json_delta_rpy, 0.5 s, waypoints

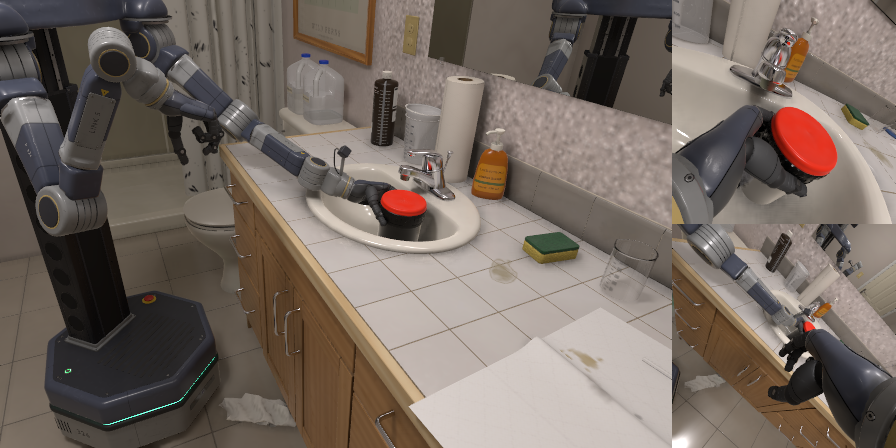R 441 -131 999, 4 8 -100, 50 86 9, 40, tips 15 15 126, 23 82 128, 6 58 117, -10 40 66, -22 39 59. L 803 148 797, 80 -42 -44, -47 -89 0, 96, tips 15 13 122, 20 -105 124, 3 -100 126, -13 -98 122, -28 -95 107. Camera 967 -859 1324, -27 83 -49, 94 33 3

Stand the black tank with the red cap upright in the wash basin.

{"right": {"position": {"x": 0.3, "y": -0.1, "z": 0.0}, "grip": 0.75, "thumb": {"thumb_x": 0.0, "thumb_y": -27.0, "thumb_z": -3.0}, "index": {"index_x": -7.3, "index_y": 24.1, "index_z": -4.5}, "middle": {"middle_x": -0.1, "middle_y": -15.0, "middle_z": -42.4}, "ring": {"ring_x": 0.0, "ring_y": 0.0, "ring_z": -0.3}, "little": {"little_x": -0.1, "little_y": 0.0, "little_z": 0.5}}, "left": {"position": {"x": 0.1, "y": -0.7, "z": -2.1}, "rotation": {"roll": 0.1, "pitch": 0.1, "yaw": 0.0}, "grip": 0.89, "thumb": {"thumb_x": -2.2, "thumb_y": -58.0, "thumb_z": -2.0}, "index": {"index_x": 1.3, "index_y": 24.3, "index_z": 5.1}, "middle": {"middle_x": 1.0, "middle_y": 28.0, "middle_z": -2.0}, "ring": {"ring_x": 1.2, "ring_y": 7.6, "ring_z": 1.0}}}
